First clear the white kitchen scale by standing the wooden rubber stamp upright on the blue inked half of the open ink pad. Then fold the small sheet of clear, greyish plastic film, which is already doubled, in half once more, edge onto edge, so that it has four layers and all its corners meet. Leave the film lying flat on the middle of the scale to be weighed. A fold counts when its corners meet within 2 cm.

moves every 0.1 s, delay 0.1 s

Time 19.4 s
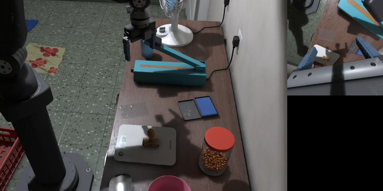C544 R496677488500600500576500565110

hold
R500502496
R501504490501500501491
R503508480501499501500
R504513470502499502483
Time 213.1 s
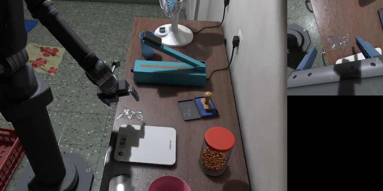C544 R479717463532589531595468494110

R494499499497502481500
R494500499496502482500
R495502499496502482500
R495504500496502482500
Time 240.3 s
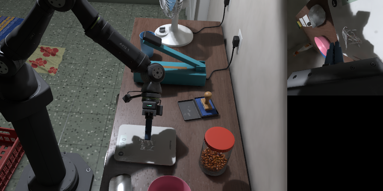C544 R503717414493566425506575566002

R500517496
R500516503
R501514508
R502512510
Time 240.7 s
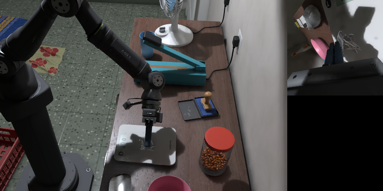C544 R504724413493566425506575566002

R501511508501500500500
R500508504505500499500
R500504501509500499500
R500501498514500498500
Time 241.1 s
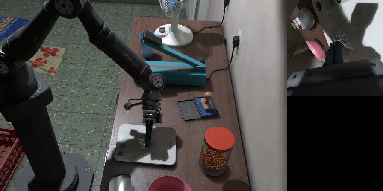C544 R504728416494569428506572569002

R500502498518500498500
R500501498520500498500
R500502499522500498500
R500502499522500498500
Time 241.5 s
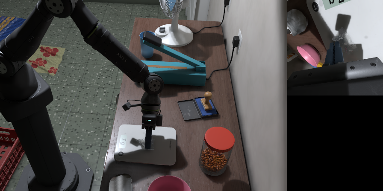C544 R504728415495585448508552585002

R500502499521500498500
R500503500521500497500
R500503500521500497500
R500503499520500498500
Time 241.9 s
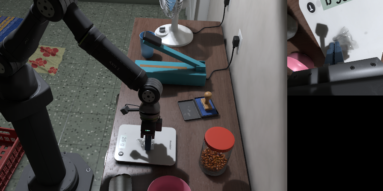C544 R504729415498597475509525597002

R500503499518500499500
R500503500513500499500
R500502501508500499500
R500502501504500499500
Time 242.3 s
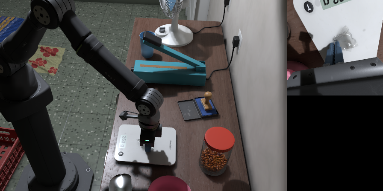C544 R504730415500600497509503600002

R500500500
R499495500500500500500
R499489500
R500480500
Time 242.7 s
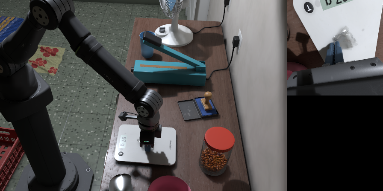C544 R504729415500600500509500600002

R500476500
R500476500
R500481500
R500490500
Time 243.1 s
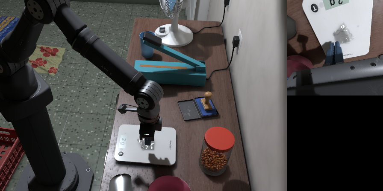C544 R504719415500600500509500600002

hold
hold
R502506501
R505512501
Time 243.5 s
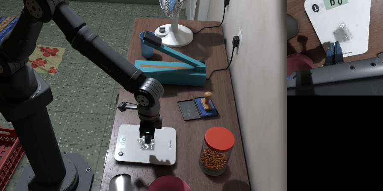C544 R504718415500600500509500600002

R508518502
R508520502
R506518502
R503515501
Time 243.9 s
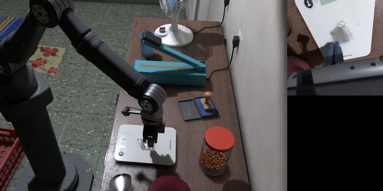C544 R507725416500600500509500600002

R501513501
R500511500
R500506500
hold
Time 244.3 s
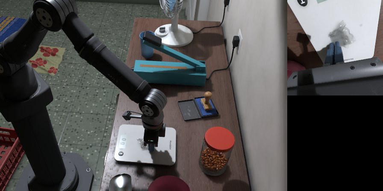C544 R507730416500600500509500600002

R500497500
R500492501500500500505
R500486502500499500500
R501485504500498500506
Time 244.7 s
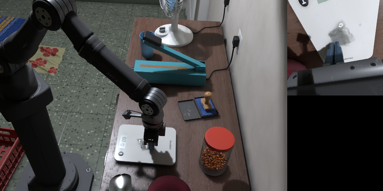C544 R507728416500600500509500600002

R502485509500495500500
R503488514500491500510
R503490517500489500500
R503491517500489500500
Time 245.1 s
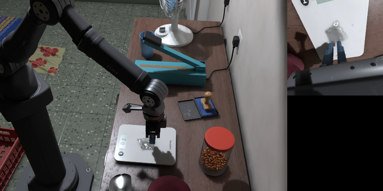C544 R508722420500600500500500600012

R502493514500492500500
R501496509500495500500
R501498504
hold
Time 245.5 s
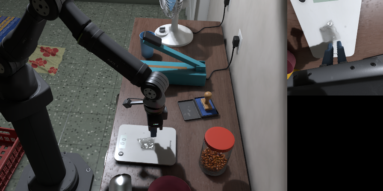C544 R509720425500600499489501599012

hold
hold
R499506501499502500500
R498512502498504500500
R498516502497505500500
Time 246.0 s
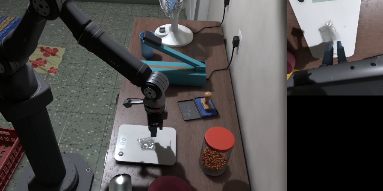C544 R509721426500600499491501600012

R498516502497505500500
R498515502
R499512500
R500509499500501500500
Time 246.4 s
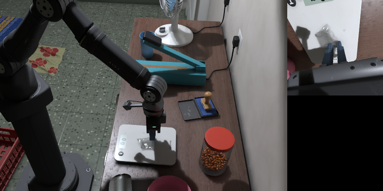C544 R508728426500600496497504600012

R500508500
R500505500
hold
hold
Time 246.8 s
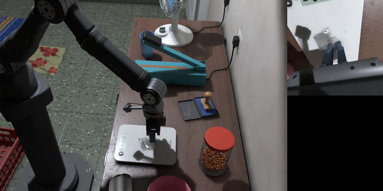C544 R508730426500600496497504600012

hold
hold
R500501500498500500497
R500501500497500500500
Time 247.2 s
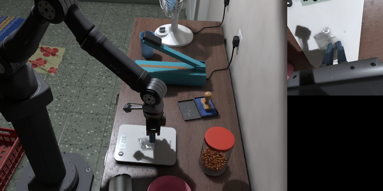C544 R508730426500600496497504600012

R500502499
R499502498
R499502497500500500497
R500502497
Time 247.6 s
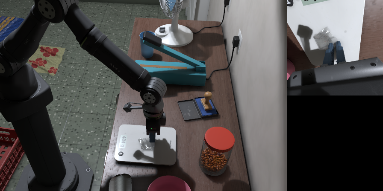C544 R508730426500600493497507600002

R500502497499500500497
hold
R499501499
hold
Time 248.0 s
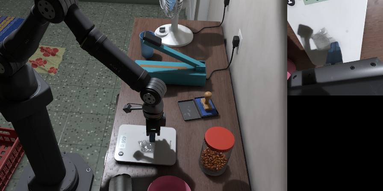C544 R508730425501600492497508600000

hold
hold
R500498500
R500494500
